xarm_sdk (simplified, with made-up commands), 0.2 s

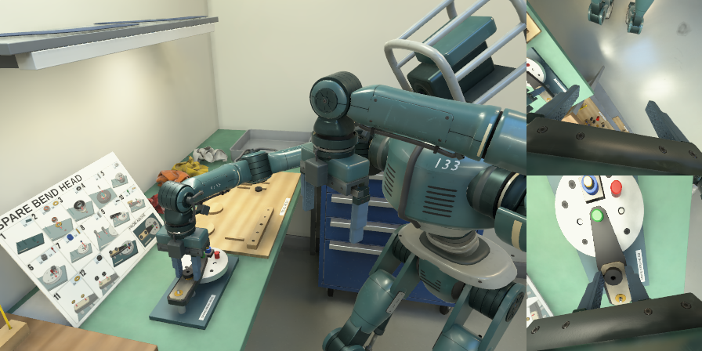R 587 -252 82, 1 0 -100, -69 73 0, 36. L 414 47 327, 0 0 -100, 0 100 0, 110. Base. Camera 779 442 662, -46 -78 -43, -85 53 -4
right.set_servo_cartesian([586.6, -252.3, 81.8, -179.9, 0.4, -136.5])
right.set_gripper_position(277)
left.set_servo_cartesian([414.2, 46.7, 327.4, -179.9, 0.0, -179.9])
left.set_gripper_position(850)
base.move(0.0, 0.0, 0.0)

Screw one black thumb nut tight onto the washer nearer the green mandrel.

right.set_servo_cartesian([586.4, -253.2, 81.9, -180.0, 0.5, -136.2])
right.set_gripper_position(323)
left.set_servo_cartesian([414.2, 46.5, 327.5, -180.0, 0.0, -179.9])
base.move(0.0, -0.1, 0.0)
